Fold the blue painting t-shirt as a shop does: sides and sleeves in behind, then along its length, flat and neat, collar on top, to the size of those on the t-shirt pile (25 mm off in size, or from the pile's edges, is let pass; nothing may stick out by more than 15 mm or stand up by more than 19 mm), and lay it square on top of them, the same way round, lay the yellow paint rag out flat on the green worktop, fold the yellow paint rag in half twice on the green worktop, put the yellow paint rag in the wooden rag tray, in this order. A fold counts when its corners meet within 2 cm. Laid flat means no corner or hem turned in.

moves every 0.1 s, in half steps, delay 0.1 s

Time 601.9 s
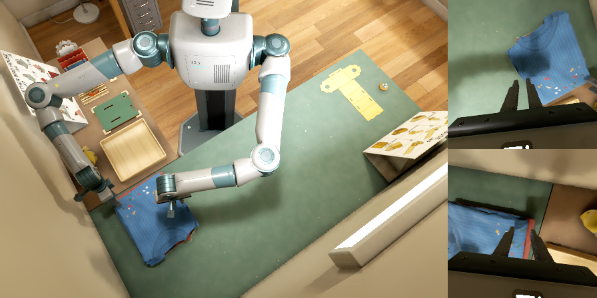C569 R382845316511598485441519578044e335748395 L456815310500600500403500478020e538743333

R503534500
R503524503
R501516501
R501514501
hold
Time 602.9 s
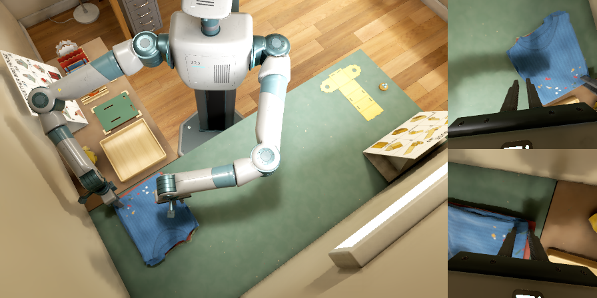C569 R383851315512598485441519578032e337751393 L456815310500600500403500478020e538743333

R506498497
R506498497500500500494
R507498496
R507498496500500500493
R507498496
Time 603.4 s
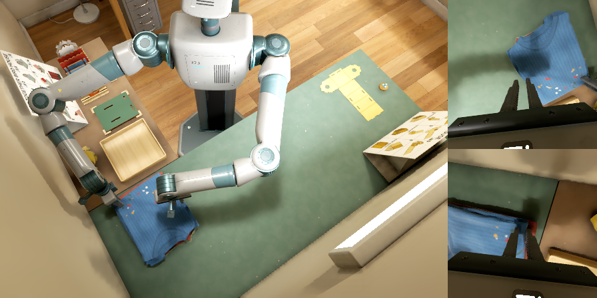C569 R384851314512598485441519579014e337751393 L456815310500600500403500478020e538743333

R507500496499500501494
R506500495
R506502495500500500495
R507502493500500500495
hold
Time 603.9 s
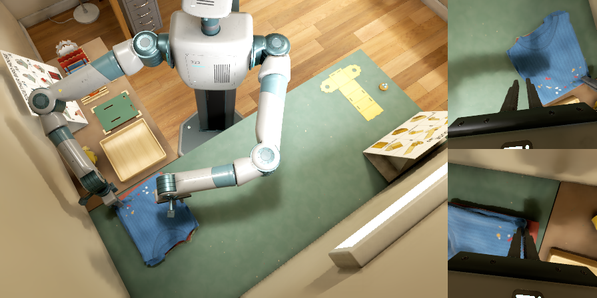C569 R385850313512598484441520578007e338751392 L456815310500600500403500478020e538743333

R504508499
hold
R500508500
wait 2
R500504503504500504500
R500500503508500506500
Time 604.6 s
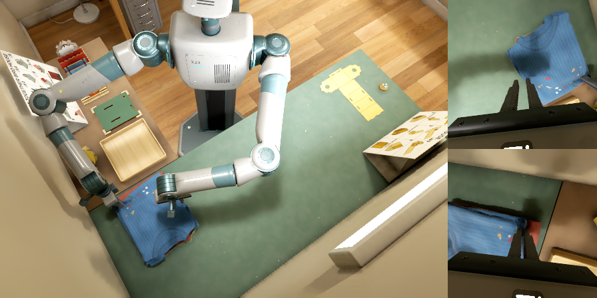C569 R385850312512598485441519578006e338751391 L456815310500600500403500478020e538743333

R498496504511500509500
R498494504512500510500
R498496507511500509500
R497498511508500509500
R494500514507502507500
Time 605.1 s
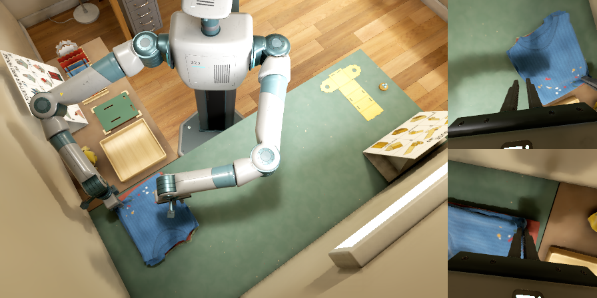C569 R385849313507599492440510579006e340750387 L456815310500600500403500478020e538743333

R495500515507500507500
R495500515508500506500
R495500515508500506500
R495500515508500506500
R495500515508500506500
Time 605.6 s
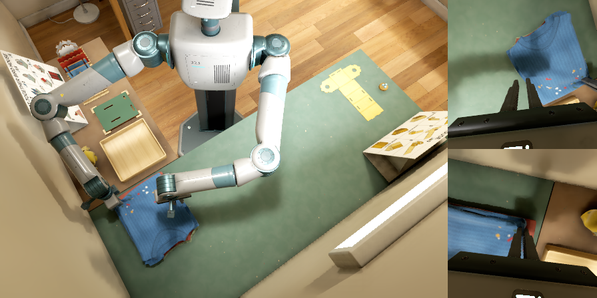C569 R384849315502600497440504580007e341750385 L456815310500600500403500478020e538743333

hold
hold
R498500507
hold
hold
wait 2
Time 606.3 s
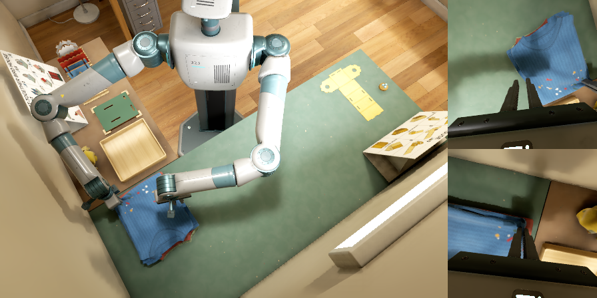C569 R383849316501600499440501580006e341750385 L456815310500600500403500478020e538743333

R500502506
R498504507501500501505
R497504508
R496502507501500501503
R497500508
R497500508500500500507
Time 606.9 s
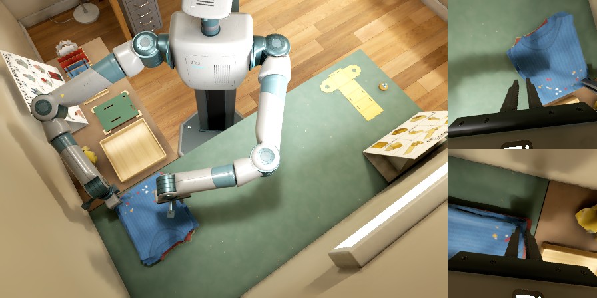C569 R382850318500600500440500580015e341750385 L456815310500600500403500478020e538743333

R497500508
R497498508
R495498513
R492498518e496494507
R489498524
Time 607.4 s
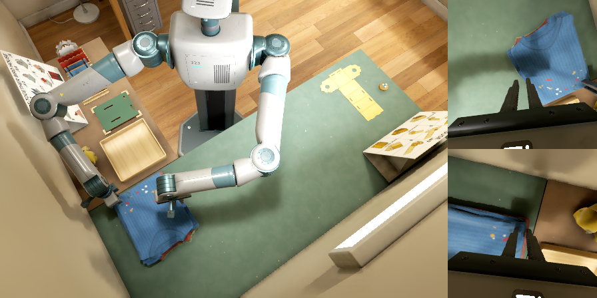C569 R381850319500600500440500580022e340750387 L456815310500600500403500478020e538743333

R488498525
R488498525
R489494524
R494472514
R497446506
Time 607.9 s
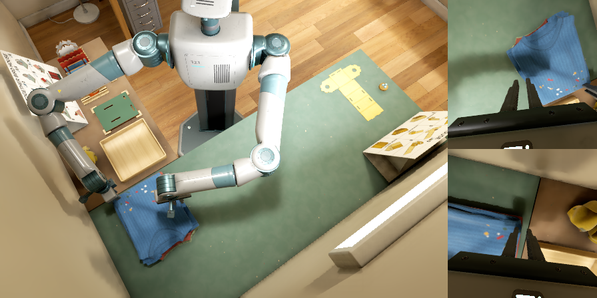C569 R378849324500600500440500580022e337748392 L456815310500600500403500478020e538743333

R501426499
R507424493501498501505
R522434471501492501500
R536446445500486500500e530482444
R548454425500480500500
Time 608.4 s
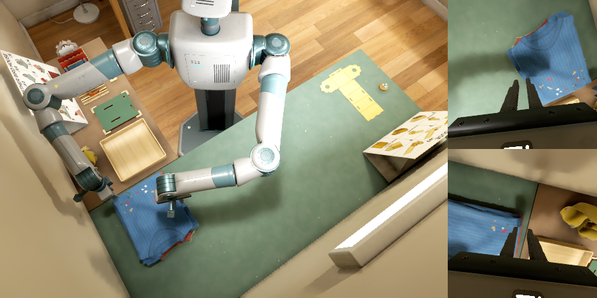C569 R381835320500600500437500577027e338744389 L456815310500600500403500478020e538743333

R550456418500478500500
R551456417500476500500
R548456417500476500503
R548456420499476501500
R548458420499476501500
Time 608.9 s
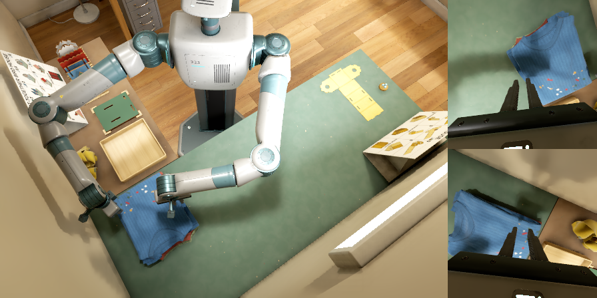C569 R391826301500600501424500565030e349741373 L456815310500600500403500478020e538743333

R548468425499476501500e565490429
R546478429500474500500
R543486432499472501500
R543486432497472500503
R542486434499472501500
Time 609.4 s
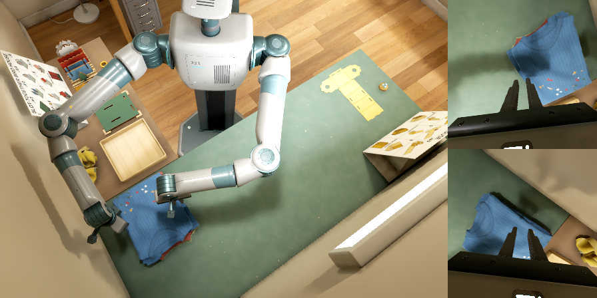C569 R400822285500600501413500549030e362740360 L456815310500600500403500478020e538743333

R543486435499472501504
R543486435499470501500
R545488439499472501500
R533490459500480500500
hold
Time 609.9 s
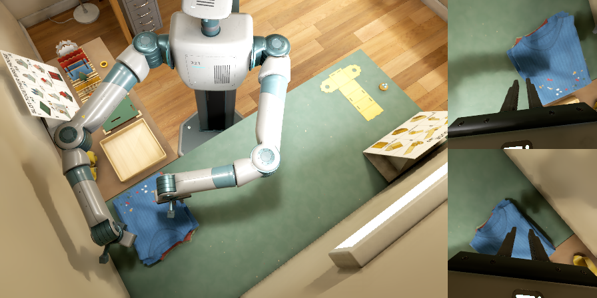C569 R409820271500600501405500530034e377741350 L456815310500600500403500478020e538743333

R504496496
R500496503497500500500
hold
hold
hold
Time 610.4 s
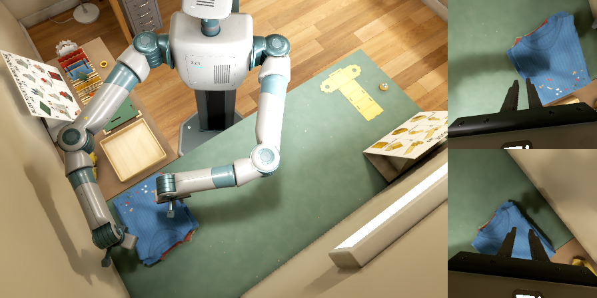C569 R409819271500600500404500529034e377741349 L456815310500600500403500478020e538743333

R504510493500486500500e522504488
R506520486500470500500
R506528483500460500500
R508528482499458501500
R508528482499456501500
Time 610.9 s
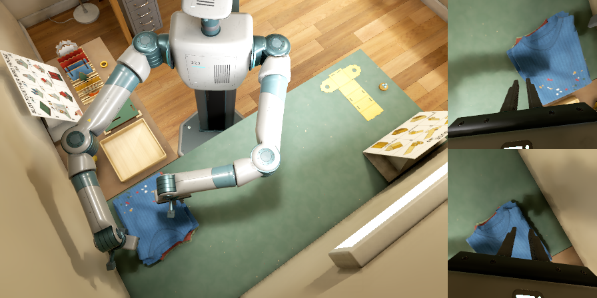C569 R410824268500600501400500510034e381743347 L456815310500600500403500478020e538743333

R508528479499456501500
R509530481500456500500
R509530481500458500500
R508530485500460500500
R505530490499462501500
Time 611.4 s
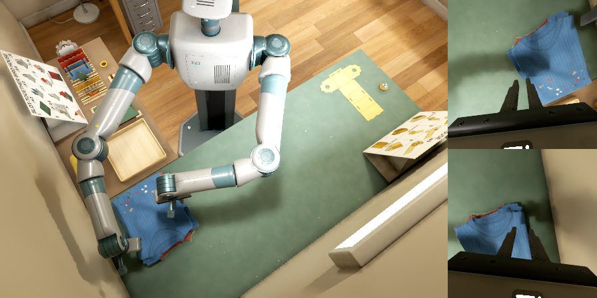C569 R411832263500600501403501475034e389748344 L456815310500600500403500478020e538743333

R504530493499464501500
R503532494499466501500
R503534494499466501500
R503530494499468501500
R501520499500476500500
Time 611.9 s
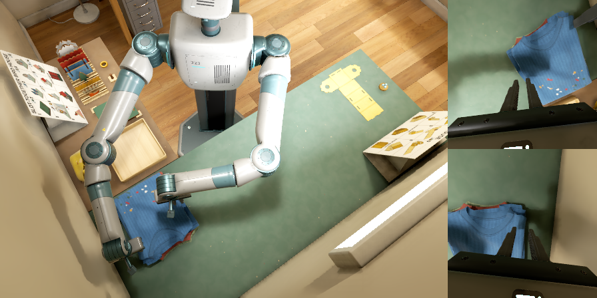C569 R411839261500600500413500451034e394753343 L456815310500600500403500478020e538743333

hold
hold
hold
hold
hold
R503510503
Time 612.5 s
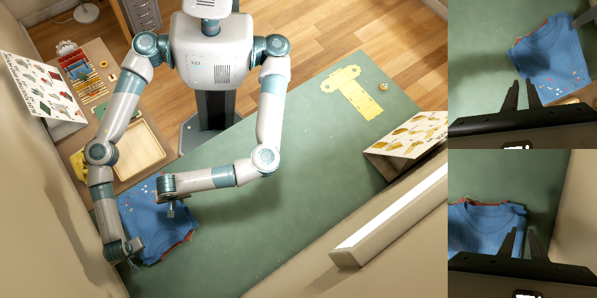C569 R411840261500600501414500448034e395754342 L456815310500600500403500478020e538743333

R503524503
R504536504
R504538504
R503532506
R501522504
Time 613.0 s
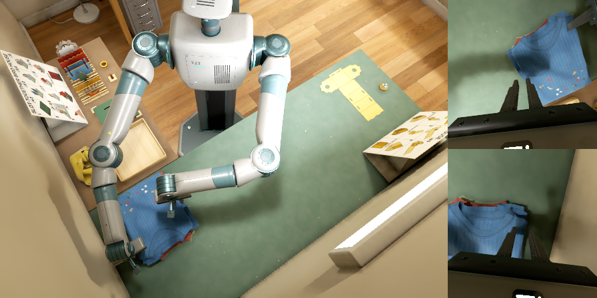C569 R411847261500600501414501448034e398758342 L456815310500600500403500478020e538743333

R501516504
R501514504e520508498
hold
R501502504499500501495
R504496507
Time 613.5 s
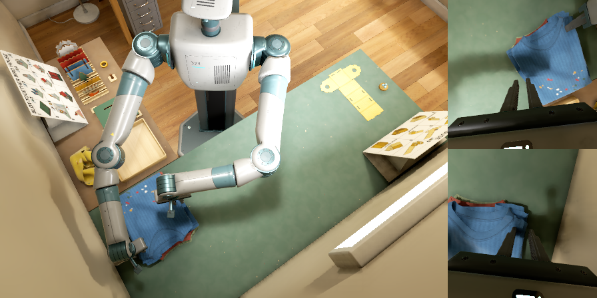C569 R411850260500600501414500448029e399759342 L456815310500600500403500478020e538743333

R505496509500500500494
R505496509
R507496507500500500495
R507496507
R507496507500500500494
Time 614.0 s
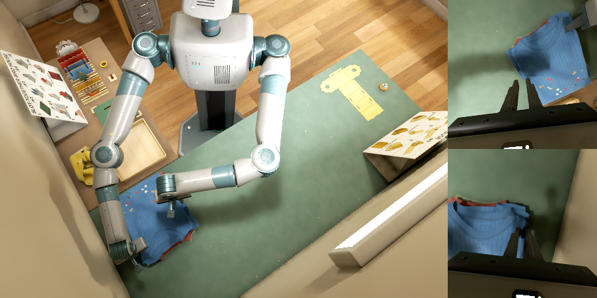C569 R412850261500600501414500448018e397759342 L456815310500600500403500478020e538743333

R507496507
R508496509500500500497
R508496509
R507496507499500501495
R507498507
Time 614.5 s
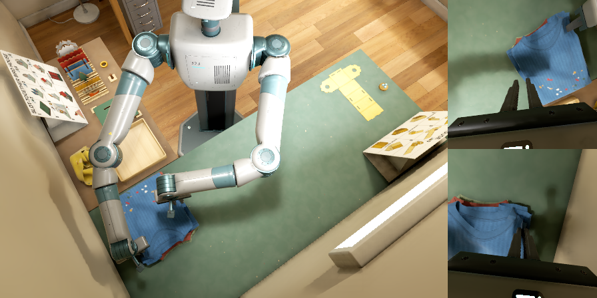C569 R413850262500600500414500448004e396758343 L456815310500600500403500478020e538743333

hold
R505498506
hold
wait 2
R503490503
R504484502
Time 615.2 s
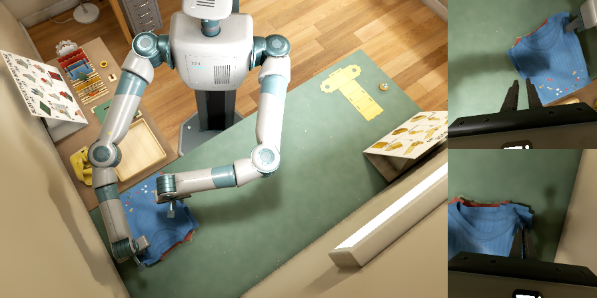C569 R414850262499600500414500448004e396758343 L456815310500600500403500478020e538743333

R506478503
R507478502
R507484502
R509490497
R510496496
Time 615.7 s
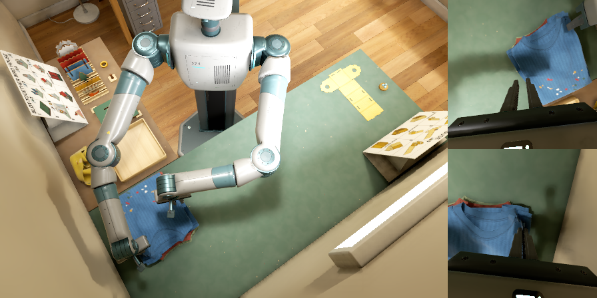C569 R415847262500600500414500448004e396757342 L456815310500600500403500478020e538743333

R510498493
R509498495
R509498495
hold
hold
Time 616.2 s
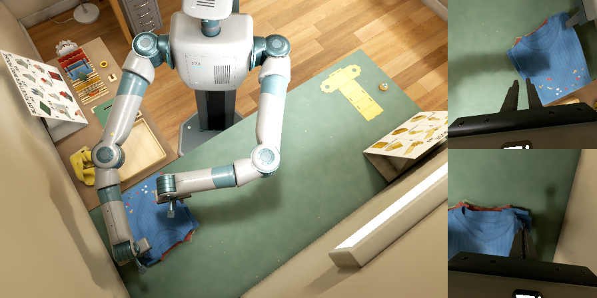C569 R416847260500600500414500448004e400757341 L456815310500600500403500478020e538743333

R503496503
R503496503
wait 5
R503502503499500499500
R501506501497500497500
R500510500494500497500
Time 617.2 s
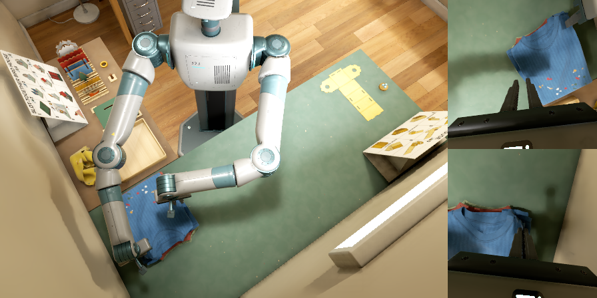C569 R416848259500600500414500448004e400758341 L456815310500600500403500478020e538743333

R499508499494500497514
R499504499493500498505
R497502500493500498500
R496498501492500500505
R494498500493500501513
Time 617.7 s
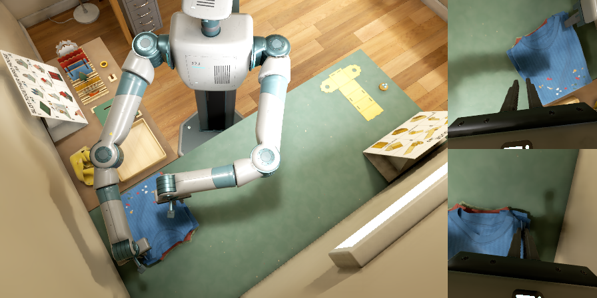C569 R416849258502600495414499448012e396759343 L456815310500600500403500478020e538743333

R494498500493500501500
R494498500494500500500
R493498498494500500500
R487496495494500500500
R486496494494502500500
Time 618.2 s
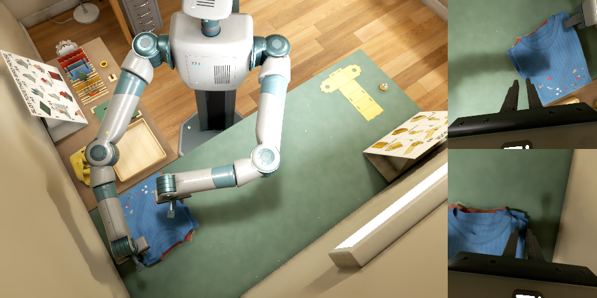C569 R414849257501600491414496449021e393759344 L456815310500600500403500478020e538743333

R485498492494500500500
R485498492494500500500
R485494492
R492476497
R500456500e500476497
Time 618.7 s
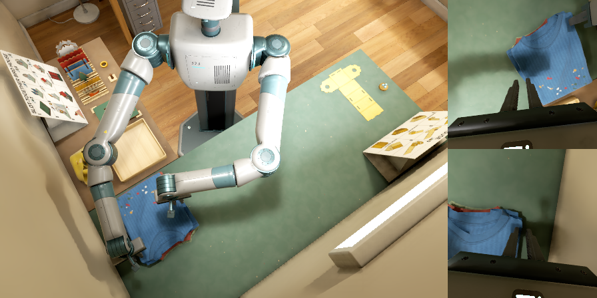C569 R410849255502599488414495449021e391759345 L456815310500600500403500478020e538743333

R504440504
R507438504500500500503
R517458506500500497503
R528478507502500496493
R538496508
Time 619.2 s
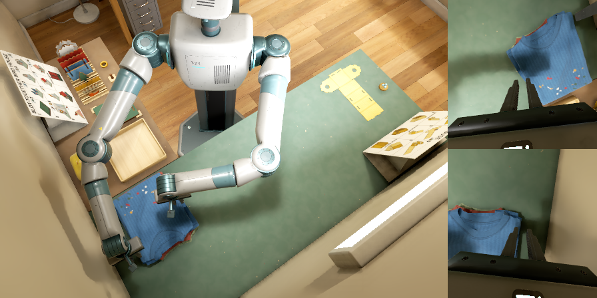C569 R412839256503599487414496449016e388753345 L456815310500600500403500478020e538743333

R541500509503500497500
R544500509503500494500
R539502507503500494500
R528518507
R515538505501500499503
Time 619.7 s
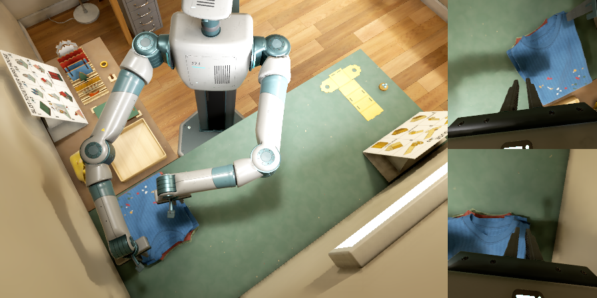C569 R420841256506599490414500449019e392754344 L456815310500600500403500478020e538743333

R508552503
R504552502500500500495e537532496
R503538503
R503510503
R501470504
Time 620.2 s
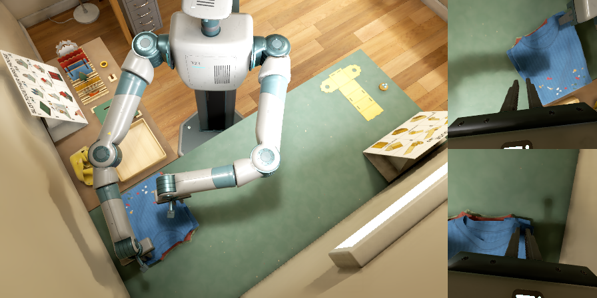C569 R421850256506599490414500449015e396759343 L456815310500600500403500478020e538743333

R500438508
R488438525503500503500
R477458543507500504500
R465480560511500506500
R462488562511500506500e461484514
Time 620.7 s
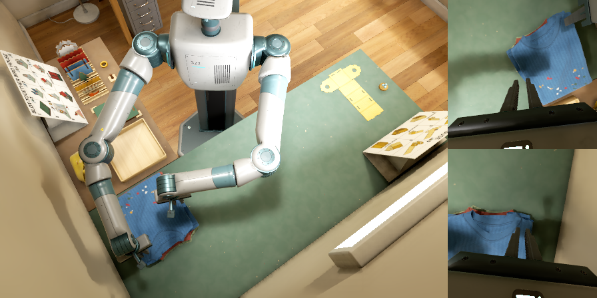C569 R418841262504600493414500449015e387753346 L456815310500600500403500478020e538743333

R464490564512500508500
R467494558512500508500
R477512543
R491534522
R495550510
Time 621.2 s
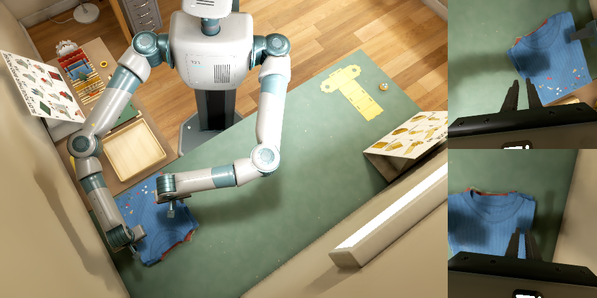C569 R411842272500600500414500449015e380752349 L456815310500600500403500478020e538743333

R500554503
R500536503
R501512504
R501470504
R500442508
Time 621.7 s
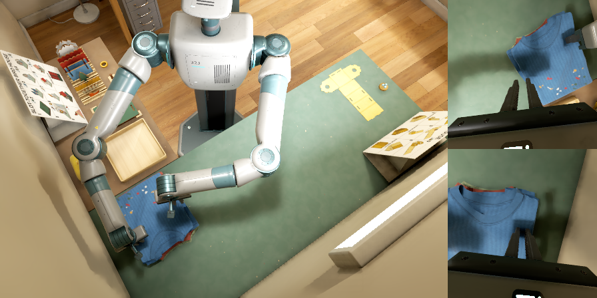C569 R411849272500600500414500449015e381756349 L456815310500600500403500478020e538743333

R485440531e461464514
R468458557
R453474579
R450484585
R465506562
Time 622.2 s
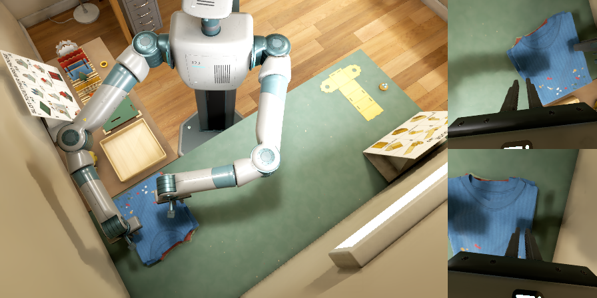C569 R404840283500600499414499449015e367749357 L456815310500600500403500478020e538743333

R485530533
R500550511
R503554503
R501538501
R500512503
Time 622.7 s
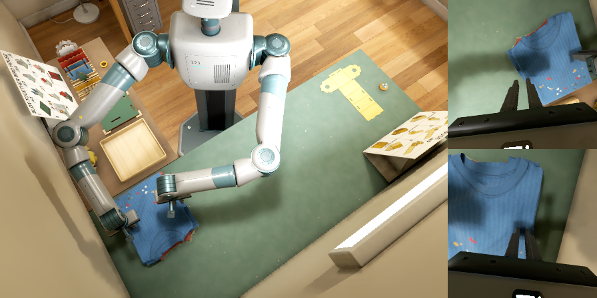C569 R402849287500600500414500449015e365754359 L456815310500600500403500478020e538743333

R501470501e503484494
R503438500500502500504
R507426493500512500500
R510430488500524500500
R512436483500534500500
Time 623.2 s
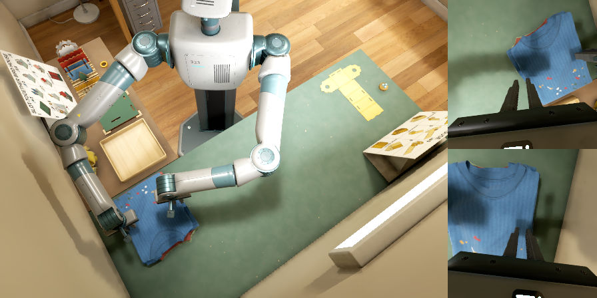C569 R402839286500600500411500454019e364749359 L456815310500600500403500478020e538743333

R513436482500538500500
R513438482500538500500
R513438482501538501500e523470478
R513436479500538500500
R511436479500538500505
